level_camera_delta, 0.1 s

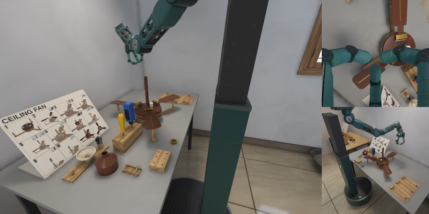R -170 147 1126, 37 93 4, 11 0 -99, 17, tips 0 -17 137, 15 9 137, -15 8 137. Base. Camera 1249, -1 41 91, 100 3 0

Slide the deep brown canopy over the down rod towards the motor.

R500501500500500500499i500500500m500500500 B499500501
